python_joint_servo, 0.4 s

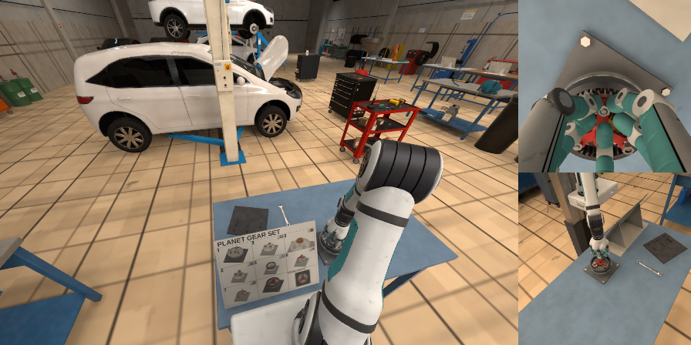R joints 41 27 124 1 29 -20, 382 -279 101, 0 0 -100, 93 -38 0, 19, tips 0 -17 147, 16 -5 147, 10 14 146, -10 14 146, -16 -6 147. Torso joints 805. Base. Camera 25 165 883, 76 -18 -63, -23 -97 0
arm.servo_j([0.718, 0.474, 2.165, 0.011, 0.501, -0.343])
arm.gripper.move(0.019)
arm.move_thumb(0.000, -0.017, 0.147)
arm.move_index(0.016, -0.005, 0.147)
arm.move_middle(0.010, 0.014, 0.146)
arm.move_ring(-0.010, 0.014, 0.146)
arm.move_little(-0.016, -0.006, 0.147)
torso.move(0.805)
base.move(0.000, 0.000, 0.000)

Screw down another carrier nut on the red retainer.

arm.servo_j([0.713, 0.476, 2.162, -0.006, 0.501, -1.157])
arm.gripper.move(0.018)
arm.move_middle(0.010, 0.014, 0.147)
arm.move_little(-0.016, -0.006, 0.146)
